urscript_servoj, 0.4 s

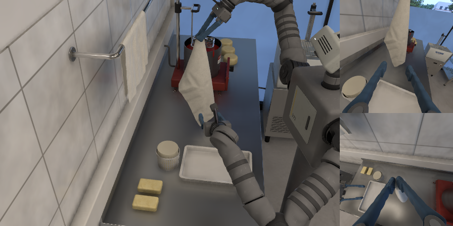R joints 15 121 24 115 -89 87 6, 442 -376 502, 65 5 -76, 7 -100 0, 2. L joints 56 29 -50 117 -104 63 -38, 443 -104 269, -2 -94 -34, -100 2 0, 59. Camera 731 1034 1168, -9 -80 -60, -99 12 -2
servoj([0.2555, 2.1054, 0.4274, 1.9991, -1.5620, 1.5238, 0.0972]) # right
rq_move(251) # right
servoj([0.9696, 0.5076, -0.8746, 2.0336, -1.8139, 1.0944, -0.6695]) # left
rq_move(134) # left

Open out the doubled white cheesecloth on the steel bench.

servoj([0.2221, 2.0423, 0.4787, 1.9179, -1.4349, 1.5243, -0.1836]) # right
rq_move(255) # right
servoj([0.9720, 0.4900, -0.8586, 1.9517, -1.7090, 1.1296, -0.8111]) # left
